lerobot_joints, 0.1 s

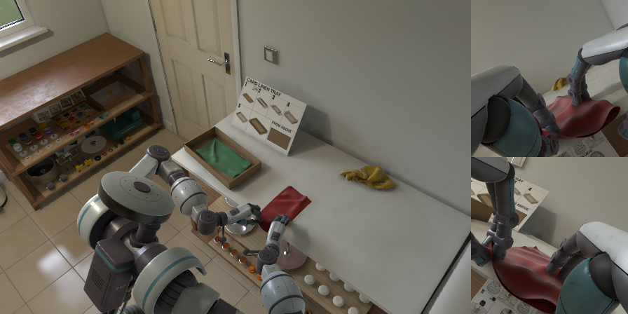R joints 78 71 -72 134 -17 -40 93, 659 -170 797, 55 30 -78, 76 22 62, 74, tips 21 11 153, 30 105 155, 6 106 155. L joints 105 36 -102 135 -14 -82 99, 627 -70 815, 57 -26 -78, -77 16 -62, 0, tips 22 -50 152, 30 -68 154, 6 -68 153. Torso joints 307. Base. Camera -128 -816 2293, 47 53 -71, 71 -70 -6
{"right_j1.pos": 77.9, "right_j2.pos": 70.9, "right_j3.pos": -71.8, "right_j4.pos": 133.8, "right_j5.pos": -16.7, "right_j6.pos": -39.7, "right_j7.pos": 92.8, "right_grip.pos": 63, "right_thumb_x.pos": 21.1, "right_thumb_y.pos": 10.8, "right_thumb_z.pos": 153.3, "right_index_x.pos": 29.6, "right_index_y.pos": 105.4, "right_index_z.pos": 154.6, "right_middle_x.pos": 5.6, "right_middle_y.pos": 106.0, "right_middle_z.pos": 154.7, "left_j1.pos": 104.7, "left_j2.pos": 35.9, "left_j3.pos": -101.5, "left_j4.pos": 134.6, "left_j5.pos": -14.2, "left_j6.pos": -82.0, "left_j7.pos": 99.1, "left_grip.pos": 0, "left_thumb_x.pos": 21.7, "left_thumb_y.pos": -50.0, "left_thumb_z.pos": 151.8, "left_index_x.pos": 30.1, "left_index_y.pos": -68.2, "left_index_z.pos": 154.4, "left_middle_x.pos": 5.9, "left_middle_y.pos": -67.7, "left_middle_z.pos": 153.3, "t1.pos": 306.8, "forward.pos": 0.0, "left.pos": 0.0, "turn_left.pos": 0.0}

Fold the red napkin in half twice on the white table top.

{"right_j1.pos": 78.1, "right_j2.pos": 70.9, "right_j3.pos": -71.7, "right_j4.pos": 134.0, "right_j5.pos": -16.3, "right_j6.pos": -39.9, "right_j7.pos": 92.5, "right_grip.pos": 61, "right_thumb_x.pos": 21.1, "right_thumb_y.pos": 12.8, "right_thumb_z.pos": 153.3, "right_index_x.pos": 29.6, "right_index_y.pos": 103.4, "right_index_z.pos": 154.6, "right_middle_x.pos": 5.6, "right_middle_y.pos": 104.0, "right_middle_z.pos": 154.7, "left_j1.pos": 104.7, "left_j2.pos": 35.9, "left_j3.pos": -101.5, "left_j4.pos": 134.6, "left_j5.pos": -14.1, "left_j6.pos": -82.0, "left_j7.pos": 99.1, "left_grip.pos": 0, "left_thumb_x.pos": 23.0, "left_thumb_y.pos": -62.8, "left_thumb_z.pos": 147.0, "left_index_x.pos": 29.0, "left_index_y.pos": -58.5, "left_index_z.pos": 151.1, "left_middle_x.pos": 6.2, "left_middle_y.pos": -64.5, "left_middle_z.pos": 152.0, "t1.pos": 306.8, "forward.pos": 0.2, "left.pos": 0.1, "turn_left.pos": 0.0}
